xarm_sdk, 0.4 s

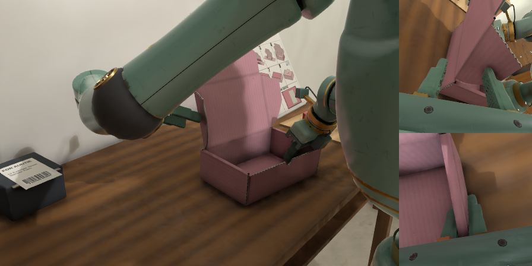R 389 -23 20, 51 10 -86, 18 -98 -1, 9. L 438 234 144, -6 -91 -41, -87 -15 46, 52. Base. Camera -317 619 463, 81 -44 -38, -48 -88 0
right.set_servo_cartesian([388.6, -23.0, 19.9, -179.6, -31.2, 10.1])
right.set_gripper_position(69)
left.set_servo_cartesian([437.9, 234.3, 144.1, 131.3, -51.8, -38.5])
left.set_gripper_position(405)
base.move(0.0, 0.0, 0.0)

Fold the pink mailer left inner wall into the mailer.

right.set_servo_cartesian([389.8, -22.7, 13.5, -180.1, -33.0, 10.5])
right.set_gripper_position(0)
left.set_servo_cartesian([442.0, 222.7, 142.8, 131.3, -51.8, -38.2])
